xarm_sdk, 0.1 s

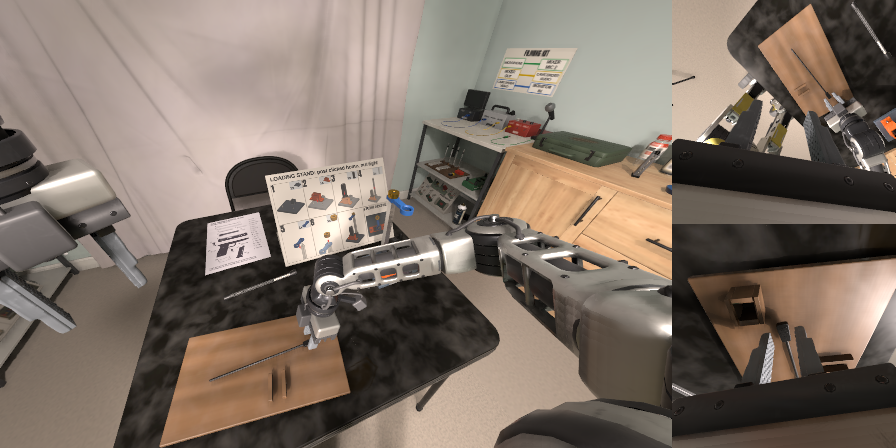R 381 -69 745, 0 26 -97, -100 0 0, 26. L 334 142 1089, 0 0 -100, 57 -82 0, 50. Base. Camera 121 -31 1284, 74 -29 -61, -36 -93 0
right.set_servo_cartesian([381.5, -68.9, 745.3, 179.8, 14.8, -89.9])
right.set_gripper_position(201)
left.set_servo_cartesian([333.6, 142.4, 1088.8, 180.0, 0.0, 34.7])
left.set_gripper_position(386)
base.move(0.0, 0.0, 0.0)

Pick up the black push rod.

right.set_servo_cartesian([381.6, -65.8, 734.3, 180.0, 14.8, -89.8])
left.set_servo_cartesian([333.6, 142.4, 1089.1, 179.9, 0.0, 34.7])
base.move(0.2, 0.0, 0.0)
